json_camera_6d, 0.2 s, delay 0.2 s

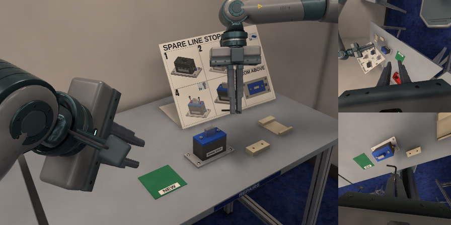R 179 -8 841, 3 100 5, 100 -3 -3, 5. L -60 65 510, 33 27 90, -25 95 -19, 24. Base. Camera 586, -5 -87 -49
{"right": {"position": [0.179, -0.008, 0.841], "rotation": [0.031, -0.056, 0.998, 0.999, -0.031, -0.033], "gripper": 0.005}, "left": {"position": [-0.060, 0.065, 0.510], "rotation": [0.910, 0.163, -0.381, -0.252, 0.948, -0.194], "gripper": 0.024}, "base": [0.000, 0.000, 0.000]}

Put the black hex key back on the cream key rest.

{"right": {"position": [0.274, -0.044, 0.921], "rotation": [-0.254, -0.253, 0.933, 0.961, -0.175, 0.214], "gripper": 0.000}, "left": {"position": [-0.066, 0.072, 0.500], "rotation": [0.909, 0.161, -0.386, -0.253, 0.946, -0.202], "gripper": 0.024}, "base": [0.000, 0.000, 0.000]}
